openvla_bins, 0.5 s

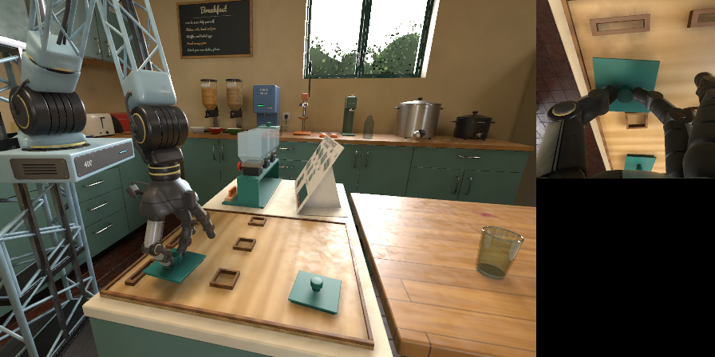R -211 167 545, 0 96 28, 33 -26 91, 19, tips 0 -23 175, 30 104 172, 0 19 178, -30 104 172. Base. Camera 394, 1 -96 -28

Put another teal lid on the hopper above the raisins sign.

128 123 127 128 128 128 8 128 128 128 128 124 130 128 128 128 128 124 130 128 128 128
